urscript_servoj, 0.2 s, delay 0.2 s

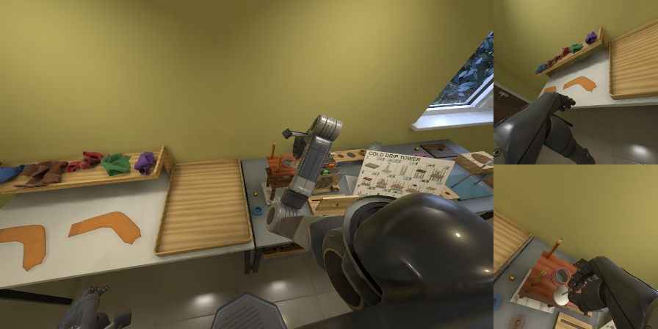R joints 12 40 32 99 -10 -98 -22, 479 -459 384, -1 0 -100, 89 -45 -1, 5, tips 15 37 124, 24 56 126, 6 58 125, -11 43 56, -22 42 51. L joints 69 -40 -16 133 22 -62 -48, 298 296 254, 13 4 -99, -95 -28 -13, 96, tips 15 12 123, 21 -106 124, 4 -106 125, -13 -107 122, -28 -104 102. Torso joints 760. Base. Head -26 46. Camera 105 -37 863, 63 -30 -72, -44 -90 0
servoj([0.2094, 0.7068, 0.5567, 1.7242, -0.1830, -1.7104, -0.3809]) # right
rq_move(242) # right
set_thumb([0.015, 0.037, 0.124]) # right
set_index([0.024, 0.056, 0.126]) # right
set_middle([0.006, 0.058, 0.125]) # right
set_ring([-0.011, 0.043, 0.056]) # right
set_little([-0.022, 0.042, 0.051]) # right
servoj([1.2120, -0.6944, -0.2798, 2.3227, 0.3754, -1.0808, -0.8398]) # left
rq_move(0) # left
set_thumb([0.015, 0.012, 0.123]) # left
set_index([0.021, -0.106, 0.124]) # left
set_middle([0.004, -0.106, 0.125]) # left
set_ring([-0.013, -0.107, 0.122]) # left
set_little([-0.028, -0.104, 0.102]) # left
set_torso([0.760])
set_base([0.000, 0.000, 0.0000])
set_head([-0.4501, 0.7984])

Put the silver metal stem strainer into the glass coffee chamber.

servoj([0.2454, 0.8160, 0.5238, 1.4668, -0.2040, -1.5621, -0.3582]) # right
rq_move(255) # right
set_thumb([0.017, 0.048, 0.121]) # right
set_index([0.023, 0.049, 0.124]) # right
set_middle([0.006, 0.052, 0.123]) # right
set_ring([-0.011, 0.043, 0.055]) # right
set_little([-0.021, 0.041, 0.052]) # right
servoj([1.2114, -0.6963, -0.2772, 2.3241, 0.3778, -1.0806, -0.8419]) # left
